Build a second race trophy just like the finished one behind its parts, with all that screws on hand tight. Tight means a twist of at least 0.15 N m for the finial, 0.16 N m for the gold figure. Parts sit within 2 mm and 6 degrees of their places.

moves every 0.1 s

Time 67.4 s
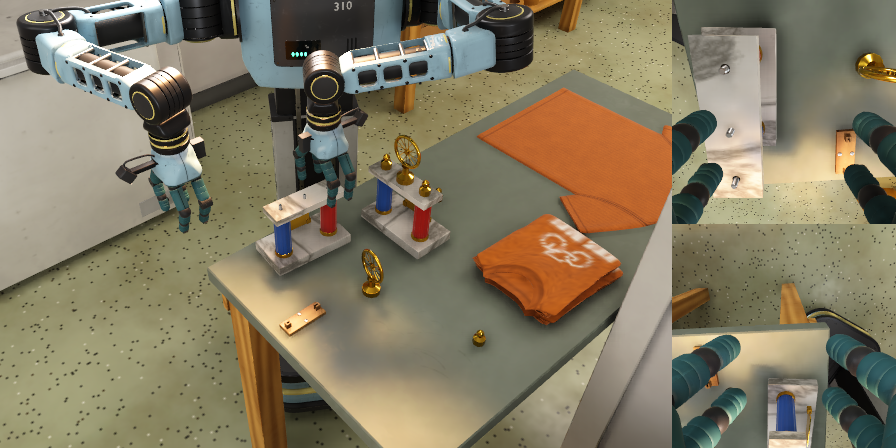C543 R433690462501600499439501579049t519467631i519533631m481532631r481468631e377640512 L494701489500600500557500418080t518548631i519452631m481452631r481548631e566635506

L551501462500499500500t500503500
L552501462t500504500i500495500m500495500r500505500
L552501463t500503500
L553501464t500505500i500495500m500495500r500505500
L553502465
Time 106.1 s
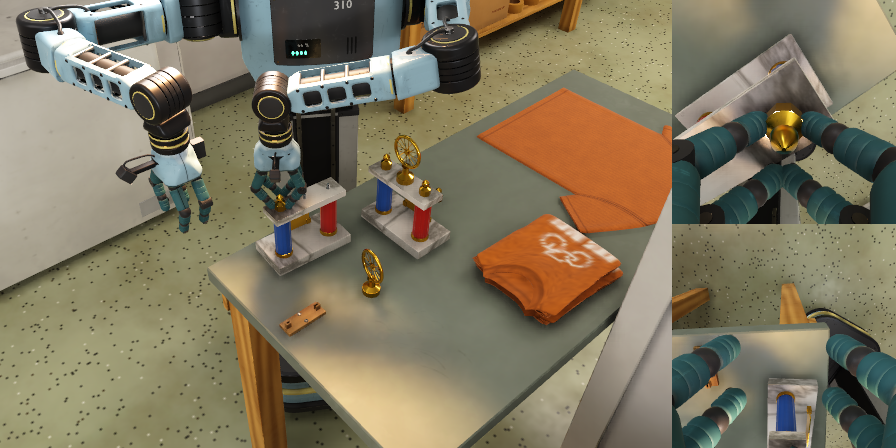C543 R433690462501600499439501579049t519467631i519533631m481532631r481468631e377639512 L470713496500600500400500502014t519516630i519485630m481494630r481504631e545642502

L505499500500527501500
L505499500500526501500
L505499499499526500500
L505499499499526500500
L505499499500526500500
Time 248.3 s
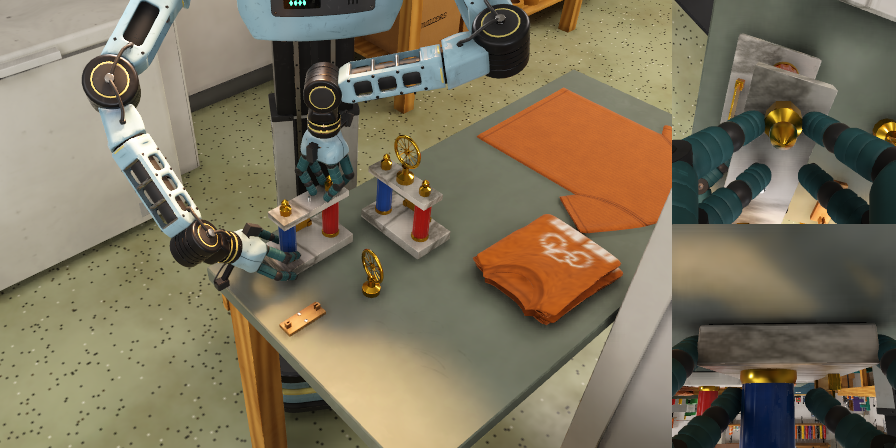C543 R468743488561562549437500578090t519449630i519555630m481522630r481467632e401656504 L492712502501600501584500446020t518518631i519482631m481484631r481517631e565636507

Rt500509501i500481502m500517502r500494500 Lm500505500r500495500
Rt500507501i500485502m500516501r500492500 Lm500505500r500495500
Rt500506501i500487502m500512500r500492500 Lm500505500r500495500
Rt500506501i500489502m500509500r500493500 Lm500505500r500495500
Rt500505501i500490502m500507500r500494500 Lm500505500r500495500
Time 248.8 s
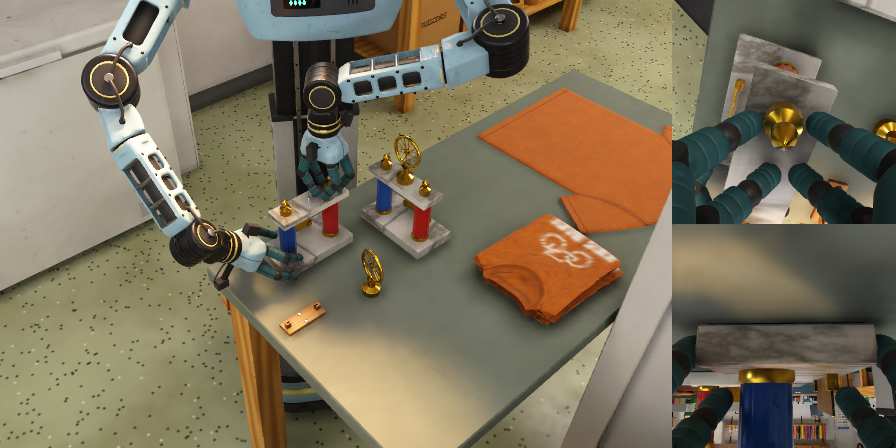C543 R468743488561562549437501578091t519448631i519555630m481542632r481458632e401656504 L492712502501600501584500446024t518520631i519480631m481491631r481510631e565636507

Rt500506501i500488502m500502500r500498500 Lm500505500r500495500
Rt500511501i500481501m500494500r500506500 Lt500499500i500502500m500501500r500499500
Rt500517500i500472500m500483499r500517499 Lt500491497i500514496m500512494r500488494
Rt500525500i500460498m500473497r500527497 Lt500497500i500503500m500502500r500496500
Rt500521500i500466499m500483498r500517498 Li500499500m500502500r500497500
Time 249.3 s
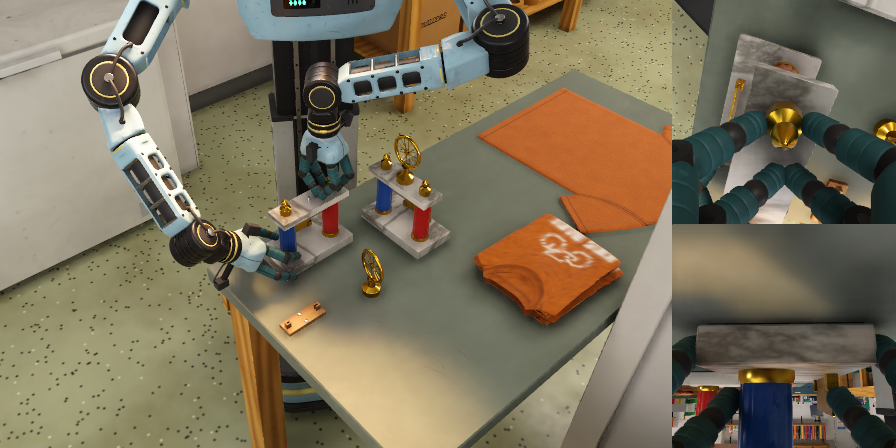C543 R468743488561562549437501578090t519448630i519555630m481531631r481466632e401656504 L492712502501600501584500446018t518517630i519483631m481494631r481507631e565636507

Rt500515501i500475501m500500501r500503500 Lt500494498i500511496m500512494r500488494
Rt500511501i500480501m500513502r500497500 Lt500486494i500524489m500524485r500477486
Rt500508501i500485502m500518502r500492500 Lt500481491i500531483m500531478r500470479
Rt500506501i500487502m500515500r500491500 L500499502500506500500i500530484m500530479r500471480
Rt500505501i500489502m500511500r500492500 L499499502500513500500i500530484
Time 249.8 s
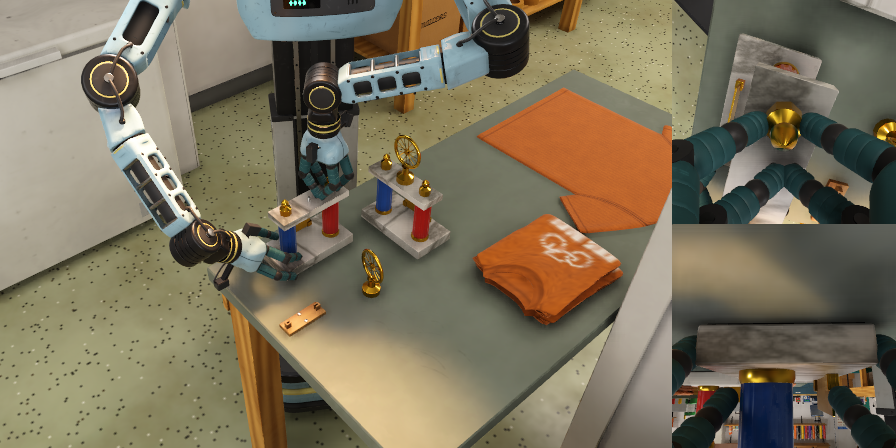C543 R468743488561562549437501578091t519448631i519555630m481539632r481461632e401656504 L492712502501600501583500445015t518515630i519484630m481495631r481505631e565637507

Ri500490502m500508500r500494500 L498499503500520500500
Rt500506501i500488502m500503500r500498500 L497499504500524500500
Rt500511501i500481502m500494500r500506500 L498499504500526500500
Rt500518501i500470500m500482499r500518499 L498499505500526500500
Rt500527499i500457496m500470495r500530495 L498499505500526500500e496492498
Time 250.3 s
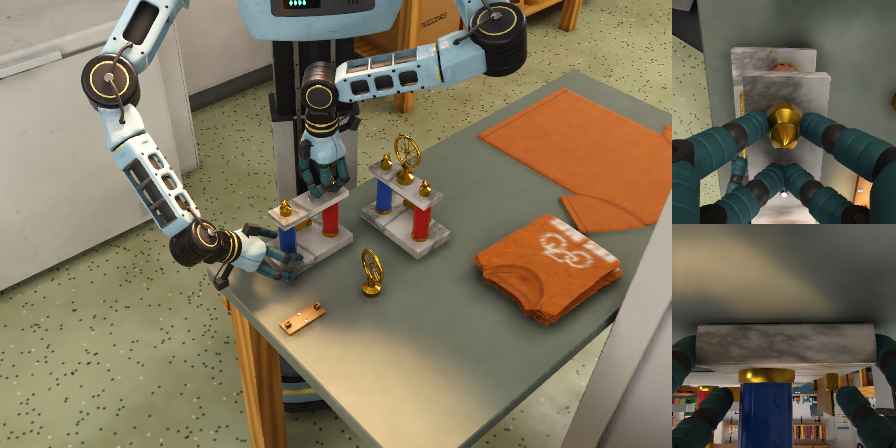C543 R468743488561562549437501578090t519448631i519555631m481539632r481462632e401656504 L491712503501600500562500422014t518516630i519485630m481495631r481505631e564635506

Rt500524500i500461498m500478497r500521497 L498499505500526500500
Rt500518500i500470500m500497499r500506499 L498499505500526500500
Rt500512501i500476501m500513502r500498500 L499499505500526500500
Rt500509501i500481502m500519503r500494501 L499498505500526500500
Rt500507501i500484502m500517502r500492501 L500499505500526500500
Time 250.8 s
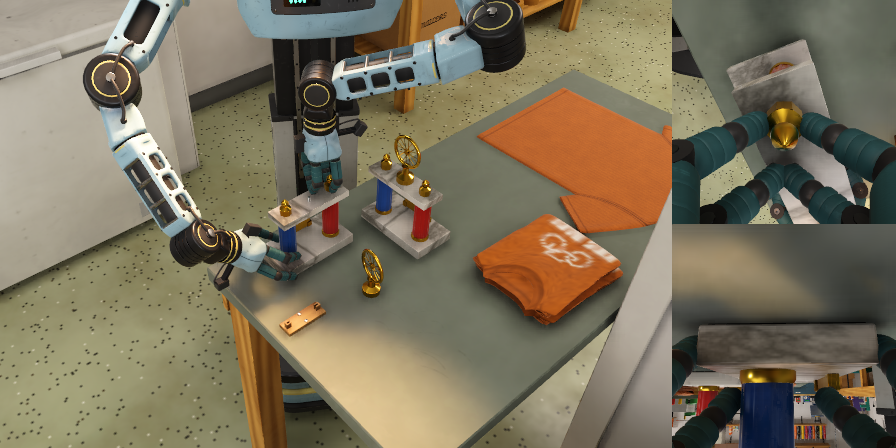C543 R468743488561562549437501578091t519448631i519555630m481531632r481465632e401656504 L490712504501600500530500405014t518516630i519485630m481495631r481505631e562633505

Rt500506501i500487502m500513500r500493500 L500499506500526500500
Rt500505500i500489501m500509499r500493499 L500499506500526500500
Rm500507499r500495499 L500499506500527500500
Rt500508501i500484502m500499500r500501500 L500498506500527500500
Rt500512501i500478501m500492500r500508500 L500498505500526500500
